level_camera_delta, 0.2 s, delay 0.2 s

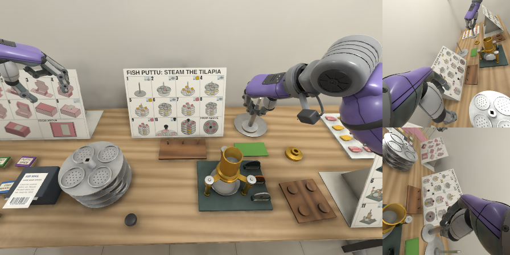R 178 319 350, 18 95 26, -77 -3 64, 4, tips 15 37 125, 24 54 125, 6 58 126, -10 43 56. L -356 257 350, 0 100 0, -77 0 -64, 52, tips 15 -13 125, 24 -80 125, 6 -80 125, -10 -40 66. Base. Head 0 48. Camera 621, 0 74 67, 100 0 0

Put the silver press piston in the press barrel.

R493492490500491500496t499513496i499496498m500491495r500500500 L499500499500500500499t500500500i500501500m500500500r500500500 E500500
